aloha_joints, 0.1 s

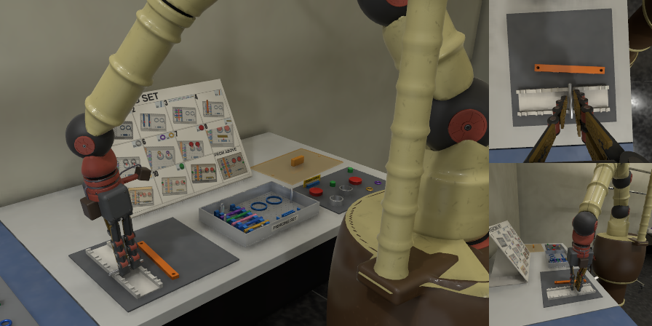R joints -49 32 34 80 -11 42 -40, 442 416 31, 2 -17 -99, -99 -13 1, 13. Torso joints 298. Base. Camera -428 726 605, 77 -52 -37, -56 -83 2
[-0.849, 0.550, 0.587, 1.389, -0.187, 0.736, -0.704, 0.10, 0.298, 0.000, 0.000, 0.000]

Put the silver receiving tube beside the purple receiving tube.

[-0.849, 0.550, 0.587, 1.389, -0.187, 0.736, -0.704, 0.05, 0.298, 0.000, 0.000, 0.000]
